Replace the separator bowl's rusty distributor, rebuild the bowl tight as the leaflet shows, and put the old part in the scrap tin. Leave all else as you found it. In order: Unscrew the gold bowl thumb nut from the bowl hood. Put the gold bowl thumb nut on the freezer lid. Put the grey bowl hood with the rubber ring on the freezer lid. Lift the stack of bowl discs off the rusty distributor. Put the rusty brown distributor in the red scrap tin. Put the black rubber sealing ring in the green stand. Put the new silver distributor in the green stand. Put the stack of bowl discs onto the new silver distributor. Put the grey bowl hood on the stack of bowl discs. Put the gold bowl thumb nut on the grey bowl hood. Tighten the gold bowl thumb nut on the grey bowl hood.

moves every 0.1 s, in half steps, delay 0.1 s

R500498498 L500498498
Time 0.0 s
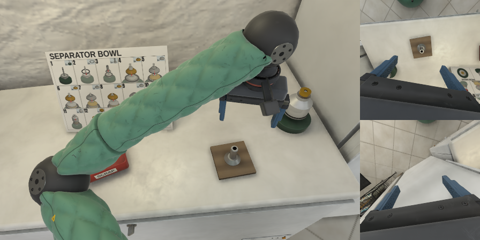C552 R673607311500600500403500524110e749605227 L533605330500600500403500524110e426605293

L504480500500506500500e508488506
L508454504500514500493e516464508
L524446514500540500500e526436510
L544458529500574500487e534412509
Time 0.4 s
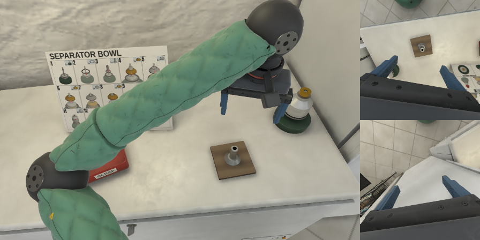C552 R673607311500600500403500524110e749605227 L536599332500600499407500538103e428597293

L553478539502594500500e544432519
L555498541502600500494e553478535
L559510545500606500500e565506549
L559514547500606500494e567518551
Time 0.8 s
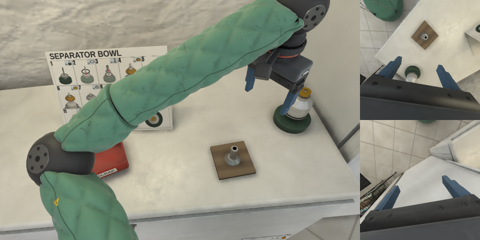C552 R673607311500600500403500524110e749605227 L546597339500600500447500585091e435588296

L557512545500606498500e565520547
L555512541502604498494e567522545
L555510541502602500500e567522543
L559510543502606500494e573520543
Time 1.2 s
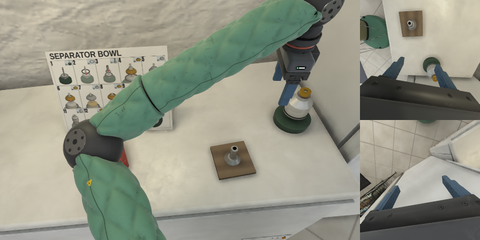C552 R673607311500600500403500524110e749606227 L558600349500600499521501598079e447591305

L557510543500606500500e571520539
L557512543500606500495e569520535
L557512543502606498500e570520533
L557512543502606498494e572518531
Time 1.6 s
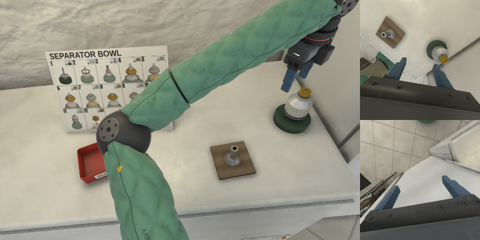C552 R673607311500600500403500524110e749605227 L573604360500600499588501547068e464594314

L555512543502604500500e574516529
L555514543502604500495e576514527
L553528541500600498500e560494517
L549546539500592498500e544470507
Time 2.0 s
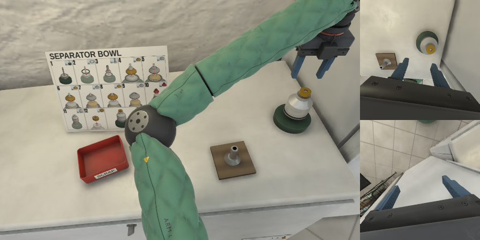C552 R673607311500600500403500524110e749605227 L584607369500600499598500481057e475596318

L532550526502568500500e530482504
L516550514502538500500e518512506
L502538504502514498500e508522506
L496516500500504498503e506516504
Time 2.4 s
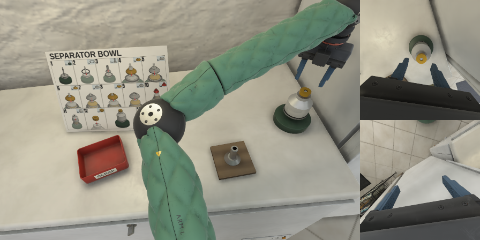C552 R673607311500600500403500524110e749605227 L590619374499600500582500442057e480593319

hold
hold
L500496498502498500496
hold
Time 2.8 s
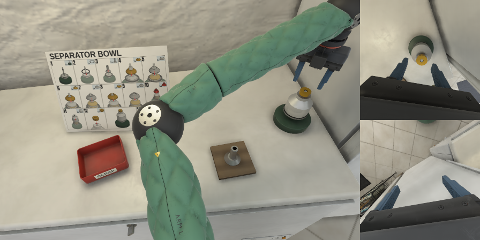C552 R673607311500600500403500524110e749605227 L590619374500600500581500442060e480594319

L498496498500500500500
hold
hold
L496498498
hold
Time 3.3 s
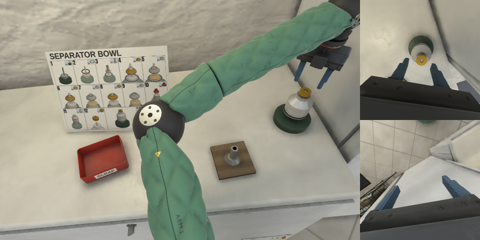C552 R673607311500600500403500524110e749605227 L590619374500600500581500442056e480594319

hold
L494496498
L494494496
hold
hold
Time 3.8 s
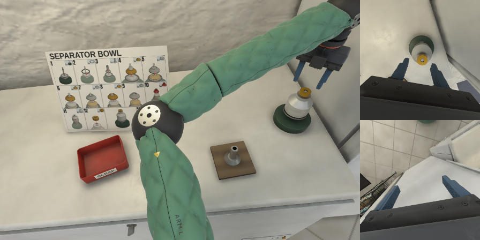C552 R673607311500600500403500524110e749605227 L590619374500600500581500442056e479594319

hold
L502516496
L506532492
L504540492
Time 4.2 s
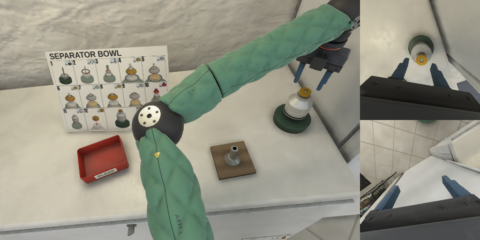C552 R673607311500600500403500524110e749605227 L590621373500600500581500442056e479594319

L500534496
L498528496
L498516498
L498504498
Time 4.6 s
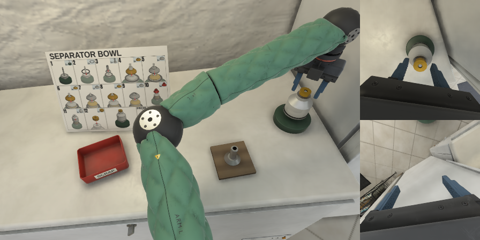C552 R673607311500600500403500524110e749605227 L591629373500600500581500442056e479599320

hold
L498498498500500500460
L498498498500500500460
L498498498500500500460
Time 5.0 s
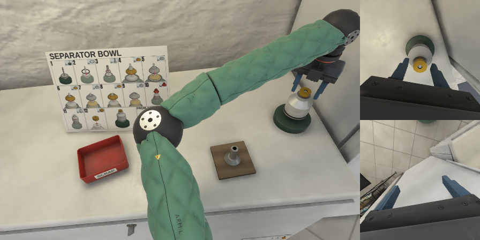C552 R673607311500600500403500524110e749605227 L591629373499600500581500442053e479599320

L498496498500500498460
L498496498500500498490
L498496498500500500490
L498496498500496500490
L498496498500472500500e510500502
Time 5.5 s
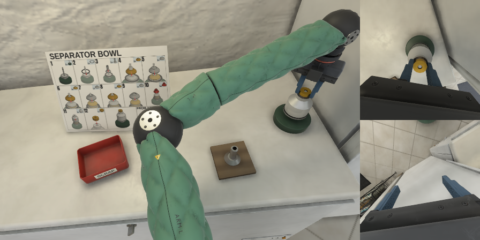C552 R673607311500600500403500524110e749605227 L591629373500600500581500442032e479599320

L498496498500442500500
L498496498500416500500e510498502
L498496498500402500500
L498496498500394500500e510496502
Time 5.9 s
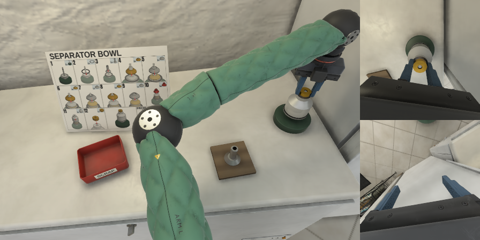C552 R673607311500600500403500524110e749605227 L591629373500600500597500476032e478598319

L498496498500392500500
L498496498500392500500e510498502
L498496498500390500500
L498496498500392500500e512494502
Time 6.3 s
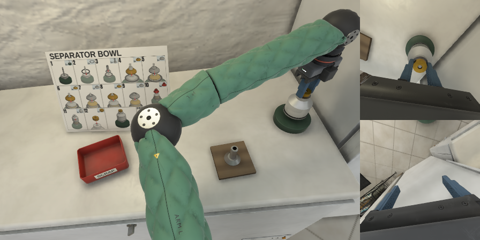C552 R673607311500600500403500524110e749605227 L591629373500600500586500552032e478596319

L498496498500392500500
L498496498500390500500e512492502
L498496498500392500500
L498496498500390500500
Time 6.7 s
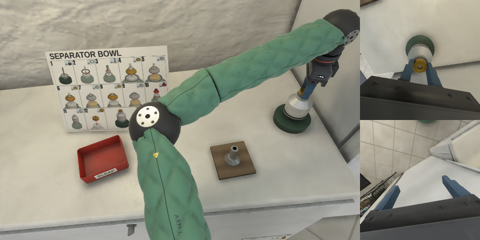C552 R673607311500600500403500524110e749605227 L591629372500600500523500597032e478594319

L498496500500390500500e514492502
L498496500500392500500
L498496500500392500500
L498496500500390500500e514490502
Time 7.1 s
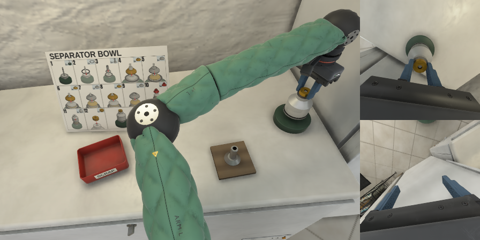C552 R673607311500600500403500524110e749605227 L591629372500600500446500584032e477591318

L498496500500394500500
L498496500500390500500
L498496500500392500500e514492502
L498496500500390500500
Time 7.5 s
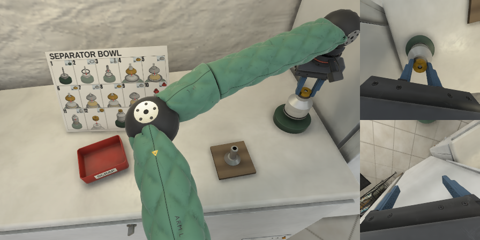C552 R673607311500600500403500524110e749605227 L591629372500600500402500520032e477589317

L498496500500392500500e516488502
L498496500500390500500
L498496500500392500500e516490502
L498496500500394500500
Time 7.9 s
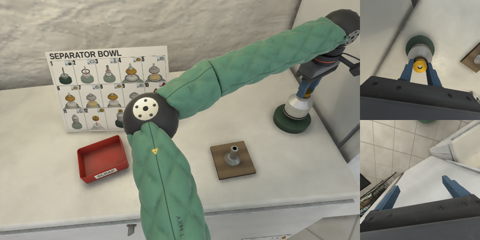C552 R673607311500600500403500524110e749605227 L591629372500600500417500444032e477585317

L498496500500398500500e514488500
L498496500500416500500
L498496500500438500500
L498496500500466500500
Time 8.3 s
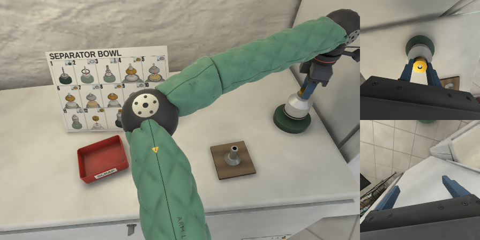C552 R673607311500600500403500524110e749605227 L591629372500600500481500402032e478581316

L498496500500488500500
hold
hold
L498496500500500500514
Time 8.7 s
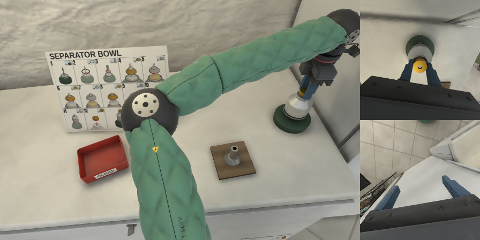C552 R673607311500600500403500524110e749605227 L591629372500600500491500400032e478581315

L498496500500500500511
hold
L496496498500502500500
L496496496500506500500
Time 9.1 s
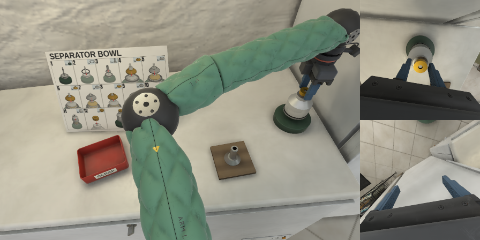C552 R673607311500600500403500524110e749605227 L591629373500600500490500400043e478581315

L496496496500528500500
L498498498500556500500e514514508
L498500500500582500500
L498498498500598500500e514522510
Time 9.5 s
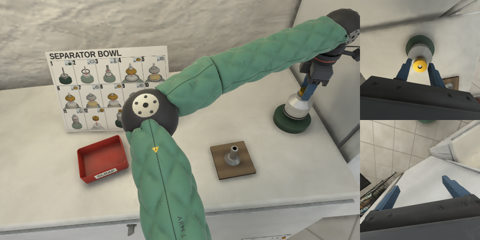C552 R673607311500600500403500524110e749605227 L591629373500600500454500411043e478582316

L498498498500604500500
L498496498500606500500e514524510
L496496498498606500500
L496496498500608500500e512520508
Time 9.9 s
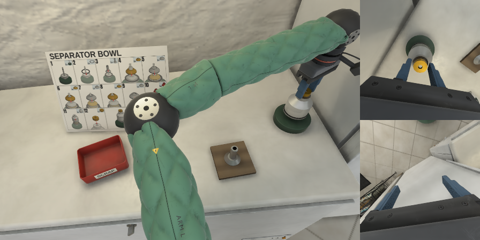C552 R673607311500600500403500524110e749605227 L591629373500600500409500459043e477585317

L498498498500610500500
L498498498500606500500
L498498498500606500500e512522508
L498496500500606500500
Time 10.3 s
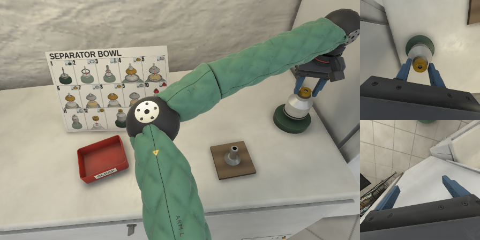C552 R673607311500600500403500524110e749605227 L591629372500600500407500536043e478589318

L498496498500610500500e516516508
L498500498500608500500
L496498498500608500500e514520508
L496498498500606500500
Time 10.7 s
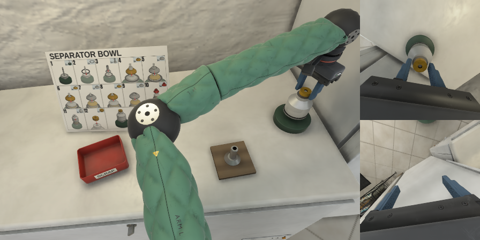C552 R673607311500600500403500524110e749605227 L591629373500600500461500592043e478591318

L498496498500608500500e512518506
L498496498500606500500
L498496498500606500500e514514506
L498498498500606500500
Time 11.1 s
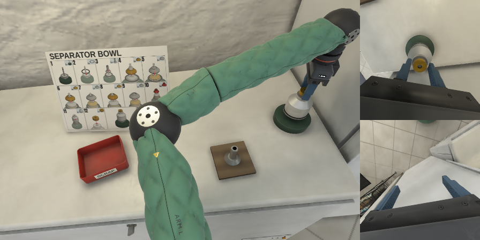C552 R673607311500600500403500524110e749605227 L591629373500600500546500589043e478594319

L498498498500610500500e514516506
L498498498500608500500
L498496498500608500500e514514506
L498498498500608500500
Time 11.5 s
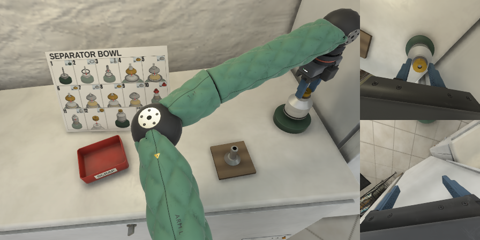C552 R673607311500600500403500524110e749605227 L591629373500600500593500538043e478596319

L498498498500606500500e514516506
L496498498500604498500
L496496500500588498500e510512504
L496498498500570500500
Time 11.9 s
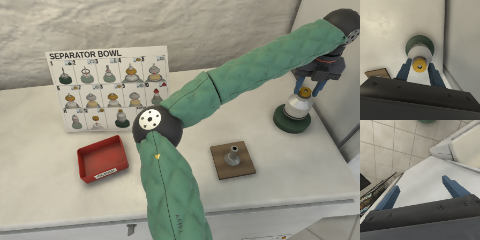C552 R673607311500600500403500524110e749605227 L591629373500600500590500456043e478599319

L498496498500538500500
L498496498500514500500
hold
L498498498500500500460
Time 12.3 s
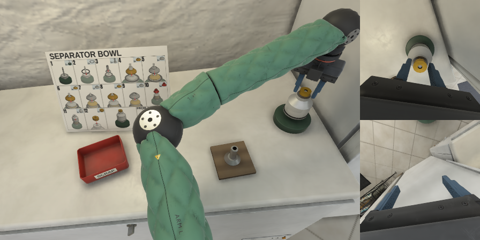C552 R673607311500600500403500524110e749605227 L591629373500600500581500441043e479599320

L498498498500498500460
L498498498500498500460
L498496498500500500490
L498496498500496500490
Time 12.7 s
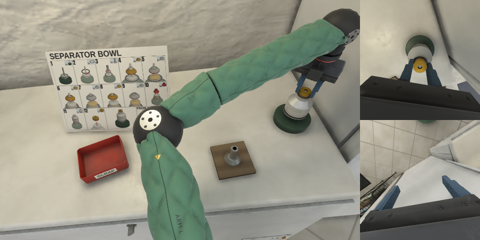C552 R673607311500600500403500524110e749605227 L591629373500600499581500442032e479599320

L498496498502472500490
L498496498502444500500e508502502
L498496498500416500500
L498496498500402500500e510496502
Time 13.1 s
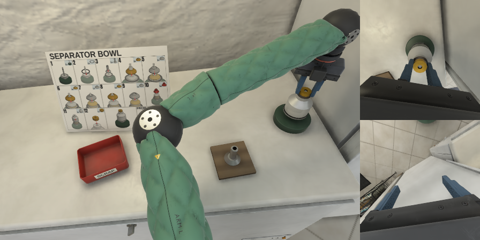C552 R673607311500600500403500524110e749605227 L591629373500600499594500467032e479598320

L498496498502394500500
L498496498500392500500e512492502
L498496498500392500500
L498496498500392500500
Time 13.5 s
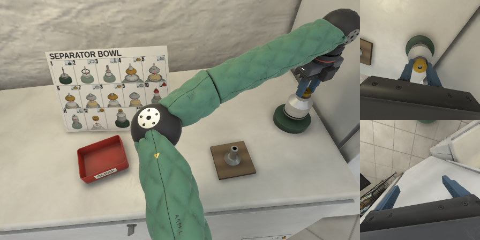C552 R673607311500600500403500524110e749605227 L591629373500600500585500552032e478596319

L498496498500392500500e510498502
L498496498500392500500
L498496498500394500500e512494502
L498496498500394500500
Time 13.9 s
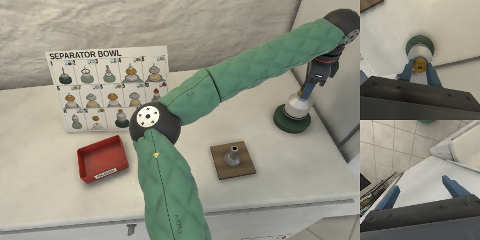C552 R673607311500600500403500524110e749605227 L591629372500600500531500595032e478595319

L498496498500394500500e512492502
L498496498500392500500
L500496500500392500500
L498496500500392500500e514492502
